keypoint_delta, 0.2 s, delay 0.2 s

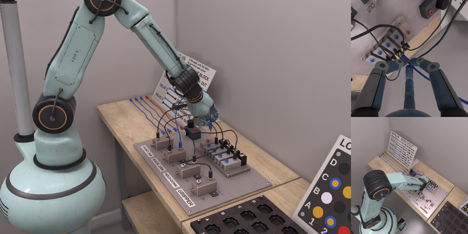R 117 582 1164, 37 81 45, 51 -58 63, 8, tips 0 -14 146, 9 5 147, -10 5 147. Camera 755, -1 44 90, 100 2 0

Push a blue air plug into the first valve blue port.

R491519493515490507512493498t500500500i499500499m501500500
